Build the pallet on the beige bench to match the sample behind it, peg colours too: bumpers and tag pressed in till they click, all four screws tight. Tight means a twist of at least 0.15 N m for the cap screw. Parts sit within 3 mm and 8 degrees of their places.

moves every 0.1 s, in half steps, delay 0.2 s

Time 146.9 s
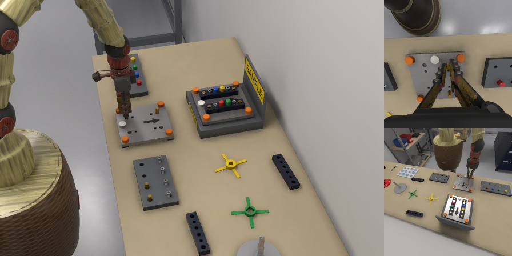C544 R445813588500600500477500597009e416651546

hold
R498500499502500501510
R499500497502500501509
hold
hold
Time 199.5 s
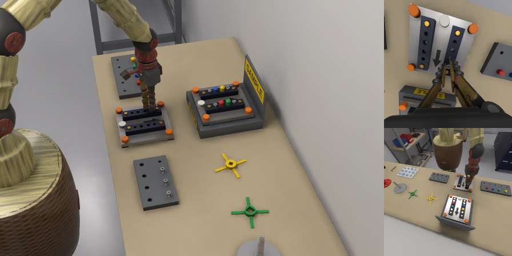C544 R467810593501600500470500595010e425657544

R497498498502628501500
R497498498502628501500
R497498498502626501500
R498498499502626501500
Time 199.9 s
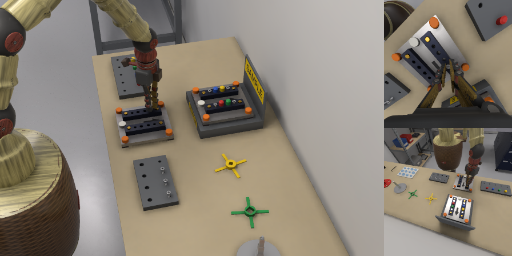C544 R467810593500600500555500583010e425657544

R498498499502626501500
R498498499502626501500
R498498499502626501500
R498498499500618500500
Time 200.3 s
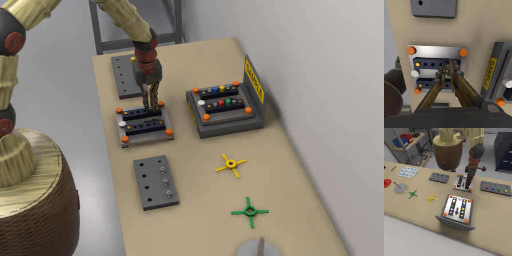C544 R466810593500600500600500510010e425657544

R498498499500578500500
hold
hold
hold
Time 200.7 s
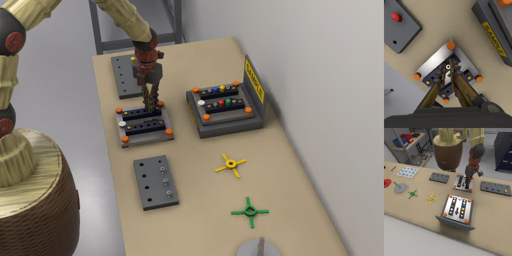C544 R466810593500600500589500454010e425657544

R499498497500500500510
R499498497500500500508
hold
hold
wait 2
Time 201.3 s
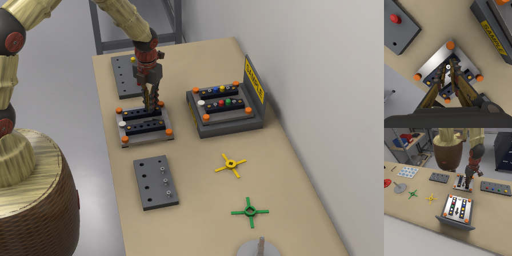C544 R466810593500600499589500454017e425657544

R498496496500472500500
R498494496500424500500
R499494497500388500500
R499494497501376498500
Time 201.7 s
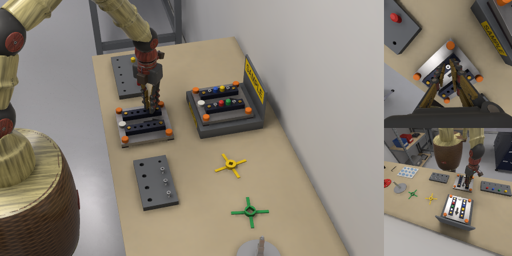C544 R466810593500600499594500466018e425657544

R499496497501374498500
R498496496500374500500
R499496497498374499500
R499496497500374500500
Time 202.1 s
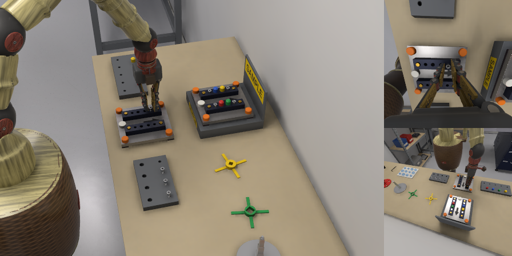C544 R466810593500600500586500551018e425657544

R499496497500372500500
R499496497500372500500
R499496497498374499500
R499498497498374499500
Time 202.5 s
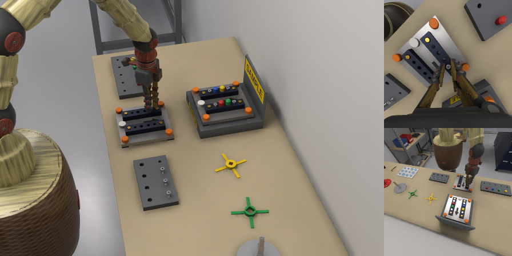C544 R467810593500600500514500599018e425657544

R500498500500374500500
R500496500500374500500
R501496498501374498500
R499496497501374498500
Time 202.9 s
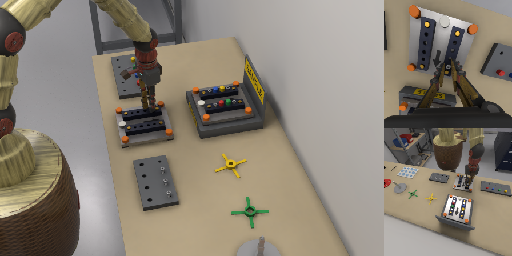C544 R467810593500600500432500573018e425657544

R497496498500374500500
R498496499498372499500
R498496499498372499500
R498496499500374500500
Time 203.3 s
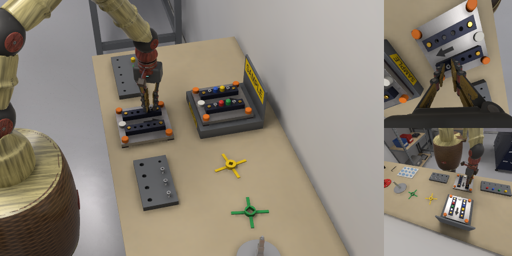C544 R467810593499600500400499492018e425657544

R498496499500374500500
R498496496501374498500
R497496498501374498500
R497496498500374500500
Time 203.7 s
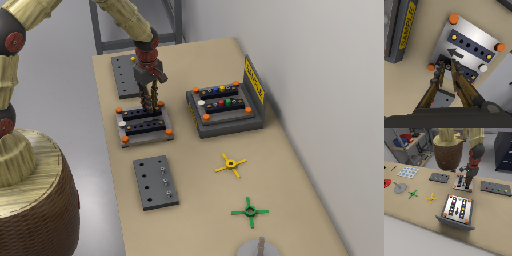C544 R467810594499600500444499417018e425657544

R498498499498374499500
R499500497498374499500
R498498496500400500482
R498496496500448500500
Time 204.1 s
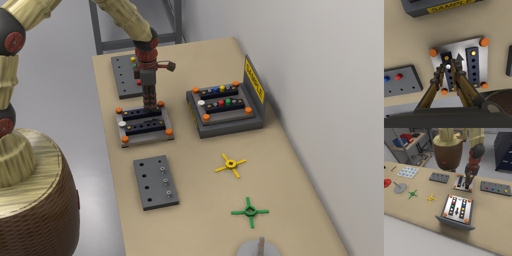C544 R467810594500600499530499404018e425658544

hold
hold
R498498499502500501500
hold
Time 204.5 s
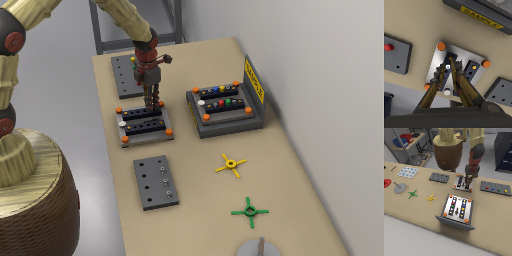C544 R466810593500600499560499420018e425657544

hold
hold
hold
hold
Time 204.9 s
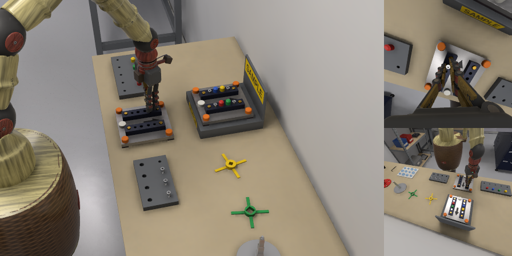C544 R466810593499600500560500420009e425657544

R499496497500526500500
R499496497500574500500
R499496497500612500500
R499496497500624500500
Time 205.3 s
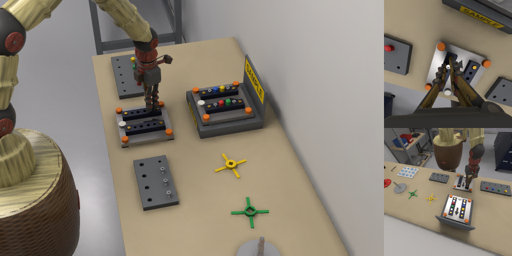C544 R467810593500600500550500413009e425657544

R499496497500626500500
R499496497500626500500
R499496497502626501500
R498496496503626499500
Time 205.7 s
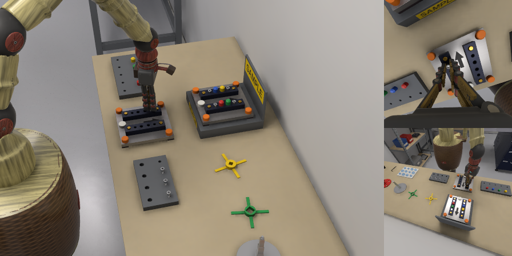C544 R467810594500600499465499406009e425658544

R498496496500628500500
R498496496500626500500
R498496496502626501500
R498496496502626501500
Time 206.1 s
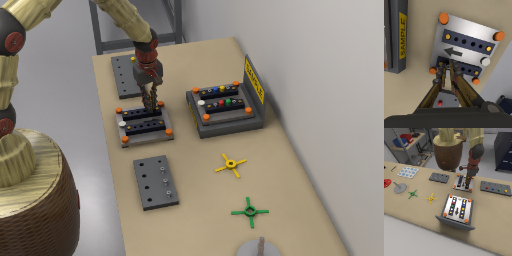C544 R467810593500600500405500469009e425657544

R498498496501628503500
R498498496501628503500
R498498496502626501500
R497498498500626500500
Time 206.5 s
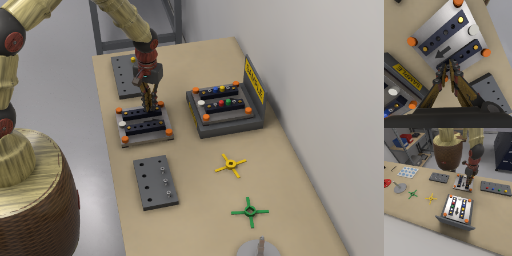C544 R467811593500600500417500555008e425657544

R497498498500626500500
R497498498502626501500
R497498498502626501500
R497498498502626501500
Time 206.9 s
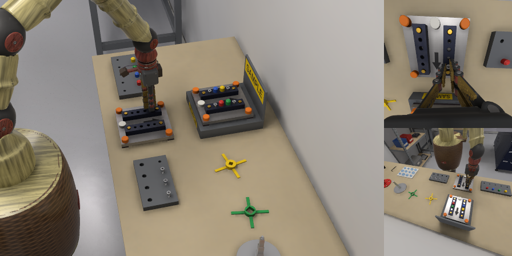C544 R467811593500600500491500600008e425657544

R497498498502626501500
R498498499502628501500
R498498499502628501500
R498498499502626501500
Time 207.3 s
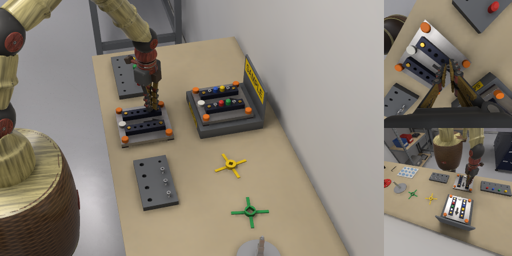C544 R466811593500600500572500570008e425657544

R498498499502626501500
R498498499500626500500
R498498499500600500500
R499498497500552500500
